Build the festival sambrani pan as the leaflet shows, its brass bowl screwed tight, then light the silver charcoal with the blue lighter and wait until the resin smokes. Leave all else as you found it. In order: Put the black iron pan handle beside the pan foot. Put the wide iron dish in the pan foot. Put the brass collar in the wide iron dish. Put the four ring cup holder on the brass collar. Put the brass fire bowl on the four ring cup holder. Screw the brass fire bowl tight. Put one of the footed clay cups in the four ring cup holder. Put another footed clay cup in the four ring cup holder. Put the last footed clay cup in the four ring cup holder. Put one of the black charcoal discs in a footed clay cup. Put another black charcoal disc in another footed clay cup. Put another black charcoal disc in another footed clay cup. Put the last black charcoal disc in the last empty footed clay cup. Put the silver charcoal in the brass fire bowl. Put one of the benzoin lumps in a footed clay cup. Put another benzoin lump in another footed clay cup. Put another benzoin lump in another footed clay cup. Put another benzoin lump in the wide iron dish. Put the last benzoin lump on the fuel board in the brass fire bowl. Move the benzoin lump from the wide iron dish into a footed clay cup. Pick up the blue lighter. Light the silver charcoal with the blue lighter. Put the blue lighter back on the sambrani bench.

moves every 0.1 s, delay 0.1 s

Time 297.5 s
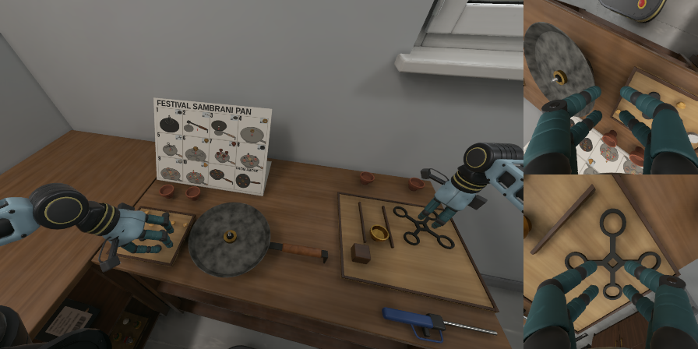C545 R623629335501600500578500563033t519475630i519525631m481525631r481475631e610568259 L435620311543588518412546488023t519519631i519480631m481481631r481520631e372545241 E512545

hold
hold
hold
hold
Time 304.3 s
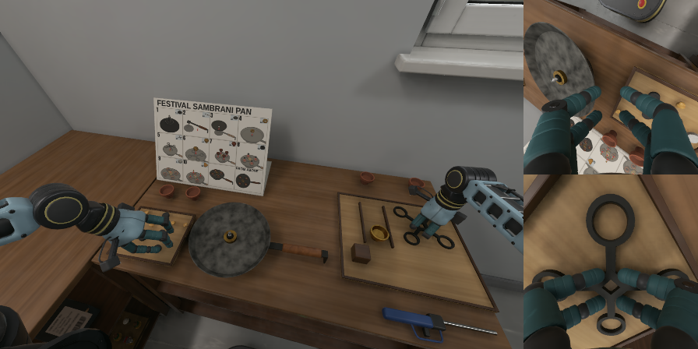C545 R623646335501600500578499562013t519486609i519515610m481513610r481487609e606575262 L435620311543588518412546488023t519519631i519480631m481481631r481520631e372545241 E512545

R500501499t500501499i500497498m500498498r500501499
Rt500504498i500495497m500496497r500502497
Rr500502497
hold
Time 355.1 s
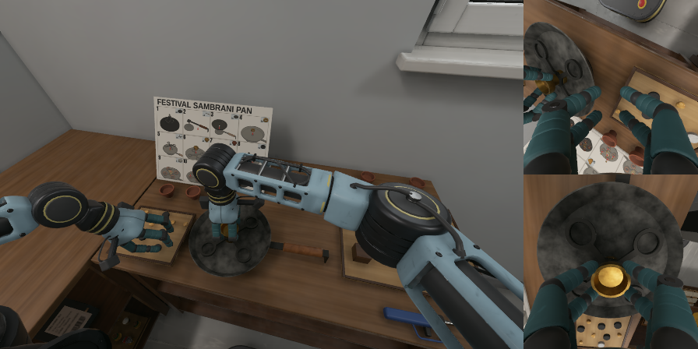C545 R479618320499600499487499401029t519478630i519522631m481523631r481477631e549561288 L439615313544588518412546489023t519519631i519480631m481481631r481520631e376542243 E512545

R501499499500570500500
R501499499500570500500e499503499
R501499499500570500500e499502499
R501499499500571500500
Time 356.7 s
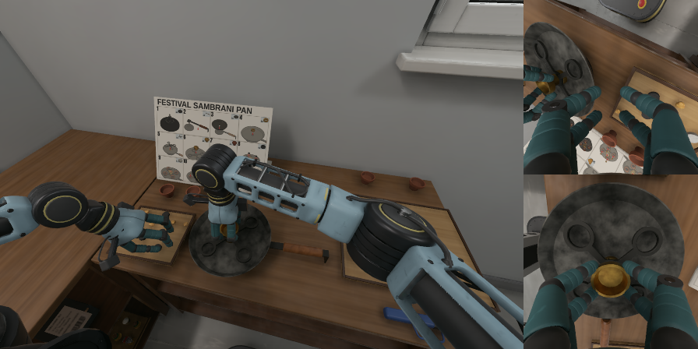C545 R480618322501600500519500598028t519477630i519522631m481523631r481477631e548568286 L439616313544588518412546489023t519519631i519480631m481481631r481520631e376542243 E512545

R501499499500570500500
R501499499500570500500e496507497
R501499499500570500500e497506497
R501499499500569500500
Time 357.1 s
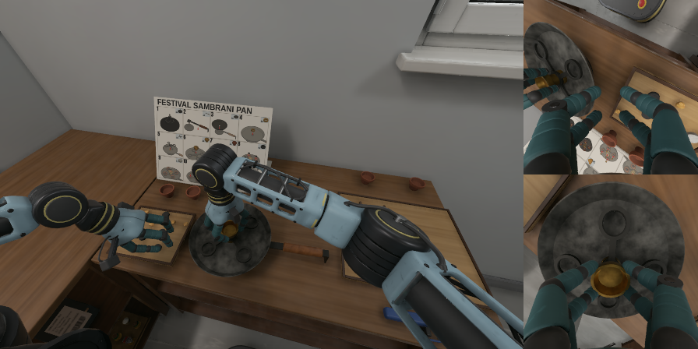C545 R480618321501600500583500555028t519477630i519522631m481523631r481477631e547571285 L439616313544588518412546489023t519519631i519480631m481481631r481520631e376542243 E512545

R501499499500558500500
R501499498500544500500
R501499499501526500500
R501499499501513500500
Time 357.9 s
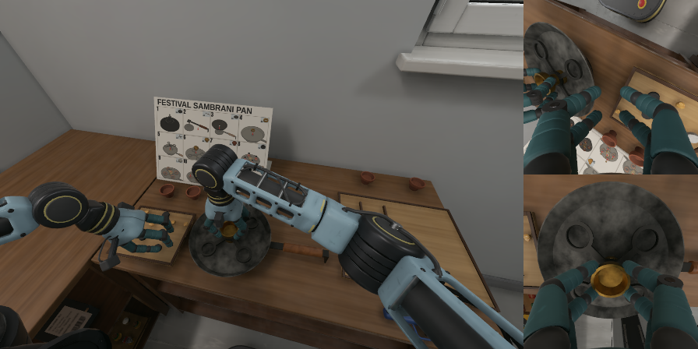C545 R480618321501600500599499489028t519478630i519522631m481523631r481477631e546574284 L439616313544588518412546489023t519519631i519480631m481481631r481520631e376542243 E512545

Rt499508498i501487496m501486496r501513496
R501499499500500500500t500501500i500499500m500499500r500501500
Rt500498500i500502500m500502500r500498500
Rt500496500i500504500m500504500r500496500
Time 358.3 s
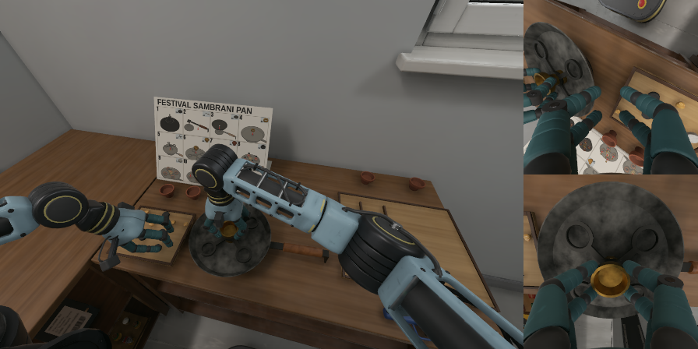C545 R480618321501600499599499489031t519476631i519523631m481524631r481476631e546574284 L439616313544588518412546489023t519519631i519480631m481481631r481520631e376542243 E512545

Rt500491500i500510500m500510500r500491500
Rt499489500i500512500m500511500r500489500
Rt499493500i500508500m500507500r500492500
Rr500497500
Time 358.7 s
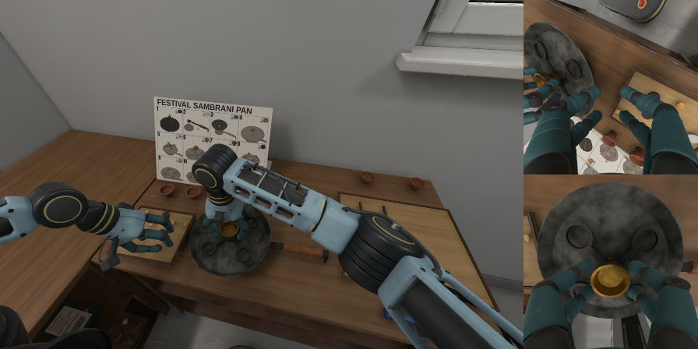C545 R480618321501600499599499489050t519467631i519533631m481533631r481467631e545574284 L439616313544588518412546489023t519519631i519480631m481481631r481520631e376542243 E512545

R501499498500495500500
R501499498500485500500
R501499499500470500500
R501499499500453500500
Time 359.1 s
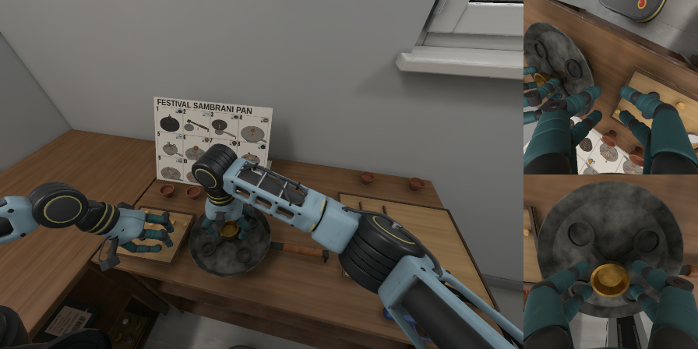C545 R480618321501600499600499498053t518465631i519534631m481534631r481466631e546574284 L439616313544588518412546489023t519519631i519480631m481481631r481520631e376542243 E512545

R501499499500440500500e502490504
R501499499500433500500e503488504
R501499499500431500500e503489504
R501499499500430501500e502490504
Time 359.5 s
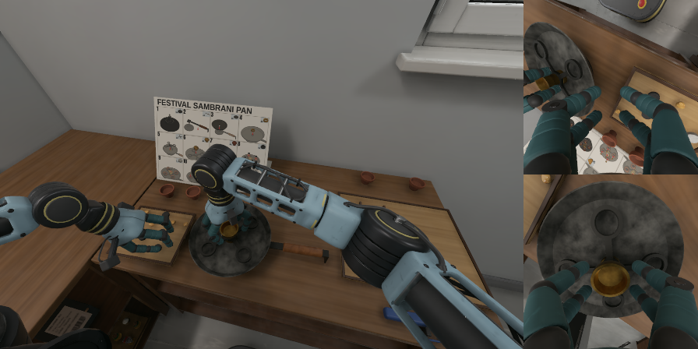C545 R480618321501600500580499560053t518465631i519535631m481534631r481466631e546571285 L439616313544588518412546489023t519519631i519480631m481481631r481520631e376542243 E512545

R501499499500430500500
R501499499500430500500
R501500499500430500500
R501500499499430500500
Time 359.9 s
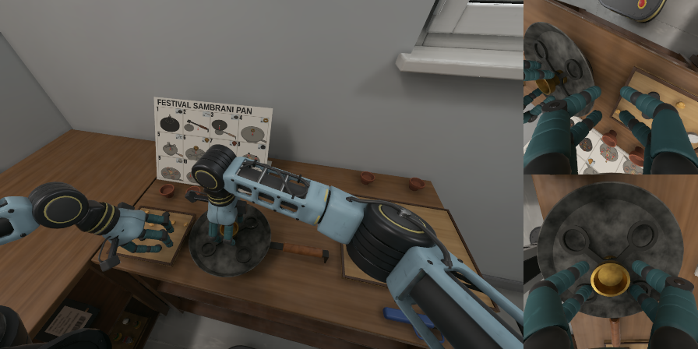C545 R480618322501600501513499599053t518465631i519535631m481534631r481466631e548569286 L439616313544588518412546489023t519519631i519480631m481481631r481520631e376542243 E512545

R501499499499430500500
R501499499500430500500e500491503
R501499499500430500500e501491502
R501499499500430500500e500491502
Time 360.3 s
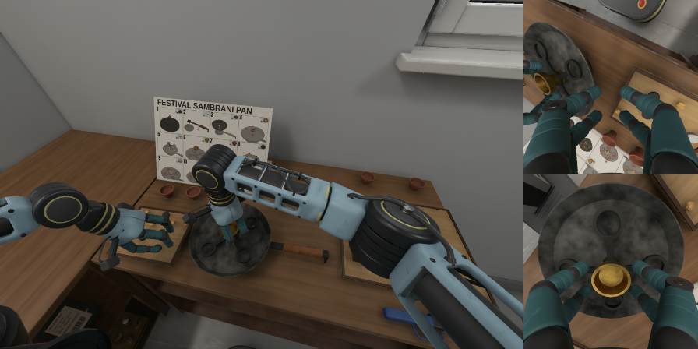C545 R479618322500600501438499578053t518465631i519535631m481534631r481466631e548567287 L439616313544588518412546489023t519519631i519480631m481481631r481520631e376542243 E512545

R501499499500430500500e500493502
R501499499500430500500e500494501
R501499499500430500500e499494501
R500499499500430500500e499494501
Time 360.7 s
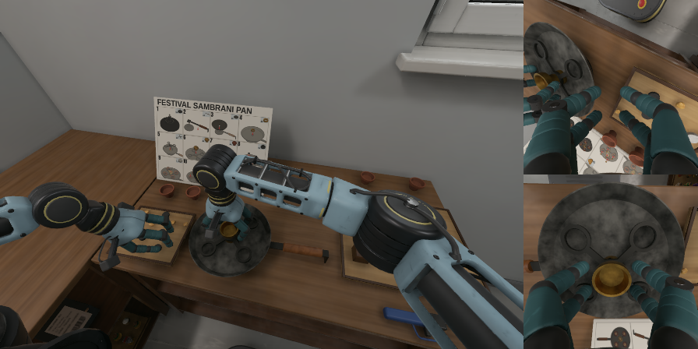C545 R479618322499600501400499500053t518465631i519535631m481534631r481466631e549563287 L439616313544588518412546489023t519519631i519480631m481481631r481520631e376541243 E512545

R501500499500430500500e499495501
R501499499500430500500e498495501
R501499499500429500500
R500499499500429500500
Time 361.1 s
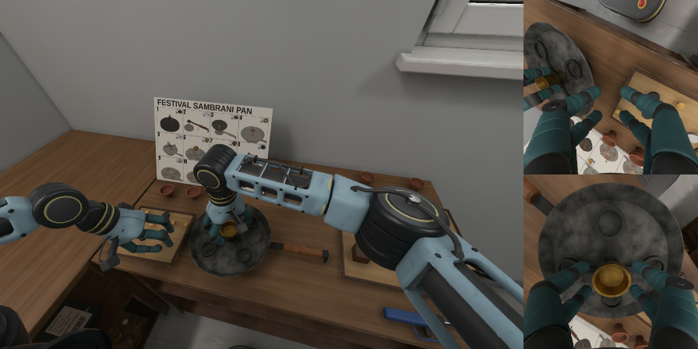C545 R479618321499600500423499436053t518465631i519535631m481534631r481466631e549562288 L439616313544588518412546489023t519519631i519480631m481481631r481520631e376542243 E512545

R500500499500430500500
R500500498500430500500
R501499498500430500500
R501499499501430500500e499494501
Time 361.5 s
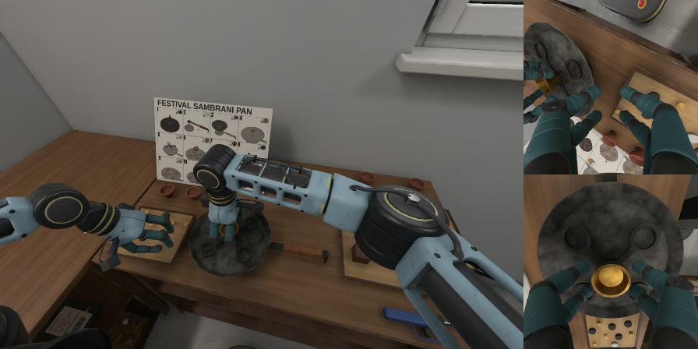C545 R479619320499600499493499400053t518465631i519535631m481534631r481466631e549562288 L439616313544588518412546489023t519519631i519480631m481481631r481520631e376542243 E512545

R501499499501436500500
R501499499500449500500
R501499499500465500500
R501500499500481500500
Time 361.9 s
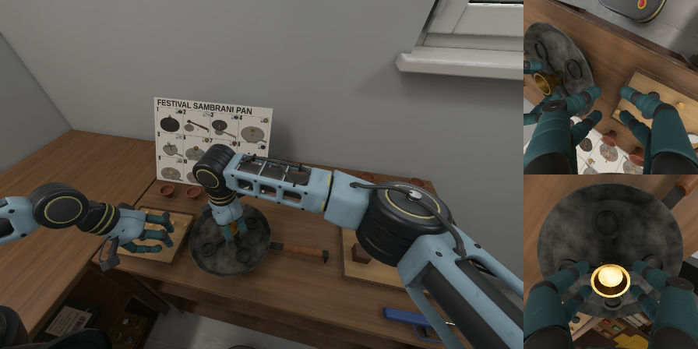C545 R480618320500600499561499421053t518465631i519535631m481534631r481466631e549560288 L439616313544588518412546489023t519519631i519480631m481481631r481520631e376542243 E512545

hold
hold
hold
hold
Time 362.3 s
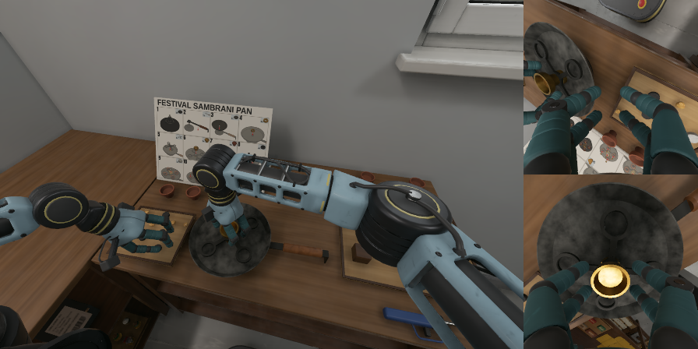C545 R480618320500600499566499425053t518465631i519535631m481534631r481466631e549560288 L439616313544588518412546489023t519519631i519480631m481481631r481520631e376542243 E512545

Rt500505500i500495500m500495500r500505500
hold
Rt500505500i500495500m500495500r500505500
Rt500505500i500495500m500495500r500505500
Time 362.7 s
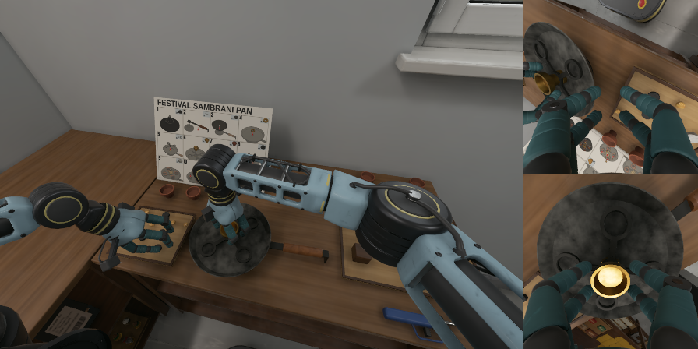C545 R480618320500600499566499425045t518470631i519531631m481531631r481469631e549560288 L439616313544588518412546489023t519519631i519480631m481481631r481520631e376542243 E512545

Rt500505500i500495500m500494500r500505500
Rt500505500i500495500m500494500r500505500
Rt500505500i500495500m500494500r500505500
Rt500499500i500495500m500499500r500500499
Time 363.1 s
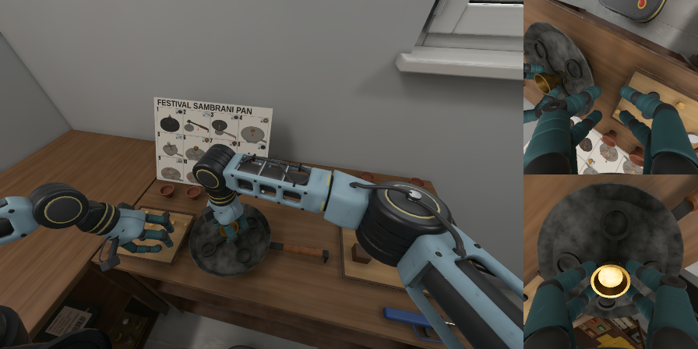C545 R480618320500600499566499425035t518475631i519526631m481526632r481473631e549560288 L439616313544588518412546489023t519519631i519480631m481481631r481520631e376542243 E512545

Rt500501500i500499500m500498499r500501500
Rt500506499i500491498m500489497r500510498
Rt500513496i500483494m500480493r500520494
Rt500517494i500476491m500474490r500527490
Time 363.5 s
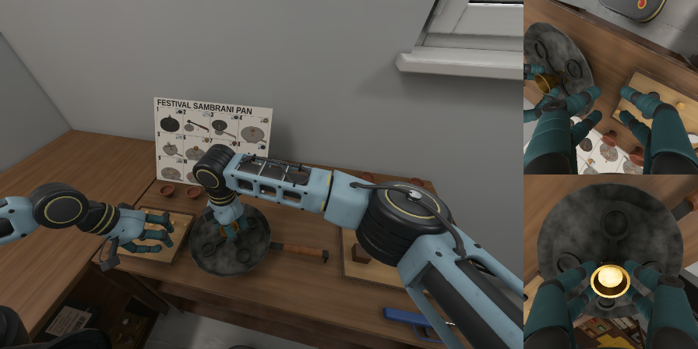C545 R480618320500600499566499425032t518475631i519523631m481525631r481474631e549560288 L439616313544588518412546489023t519519631i519480631m481481631r481520631e376542243 E512545

R501499499500501500500m500474490
R501498499500510500500r500524491
R501498498500522500500
R501498498501539500500
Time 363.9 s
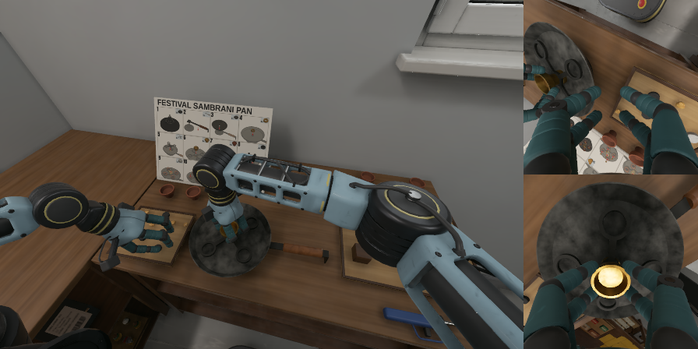C545 R480619320500600499562499422029t519477630i519522631m481524631r481476631e549560288 L439616313544588518412546489023t519519631i519480631m481481631r481520631e376542243 E512545

R501498498501554500500e500501500
R501498498500564500500e500501500
R501498499500568500500e499501500
R501498499500570500500e499502499
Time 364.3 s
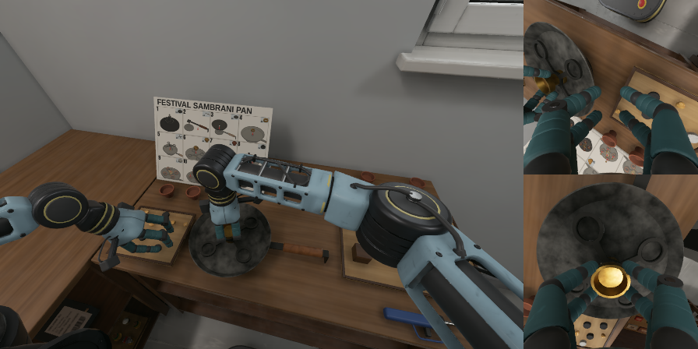C545 R479618320500600499497499400028t519477630i519522631m481524631r481476631e549561288 L439616312544588518412546489023t519519631i519480631m481481631r481520631e376542243 E512545

R501498499500570500500
R501498499501570500500
R501498499501570500500
R501499499500571500500
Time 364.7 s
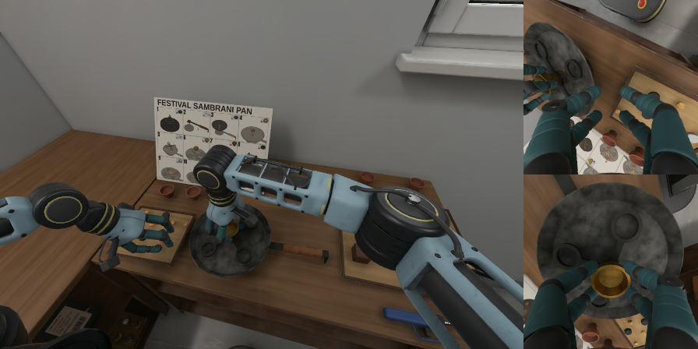C545 R479619321499600500434499425028t519477630i519522631m481524631r481476631e549562288 L439616313544588518412546489023t519519631i519480631m481481631r481520631e376542243 E512545

R501499499500571500500e497503499
R501499499500571500500e497502499
R501498500500570500500e497502499
R501498499500570500500e497504499
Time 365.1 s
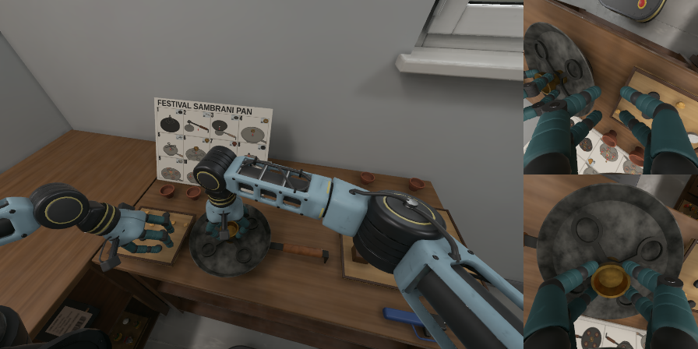C545 R474622321499600500400499495028t519477630i519522631m481524631r481477631e545568287 L435620311544588518412546488023t519519631i519480631m481481631r481520631e372545241 E512545

R501498499500570500500e497505499
R501498499500570500500e497505499
R501498499500570500500e497505499
R502498499500571500500
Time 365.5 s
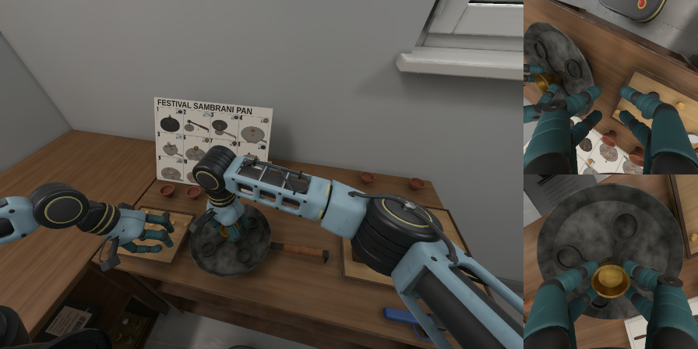C545 R479619322500600501427499568028t519477630i519522631m481524631r481477631e549565287 L439616313544588518412546489023t519519631i519480631m481481631r481520631e376542243 E512545

R502499499500571500500
R502499499500571500500
R502499499500570500500
R502499499500570500500e497506498
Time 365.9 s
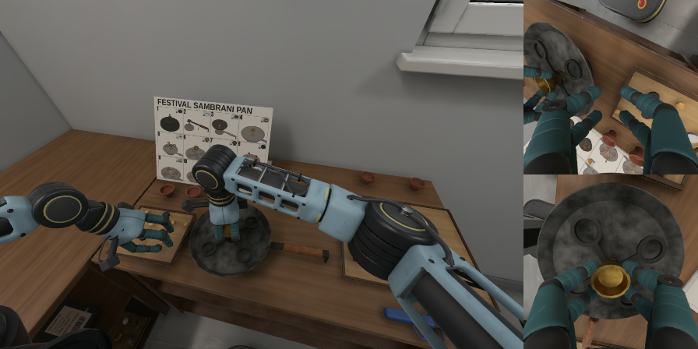C545 R480618322501600500509500600028t519477630i519522631m481523631r481477631e548568286 L439616313544588518412546489023t519519631i519480631m481481631r481520631e376542243 E512545

R502499499500570500500e497505498
R502499498500570500500
R502499499500570500500
R502499498500570500500
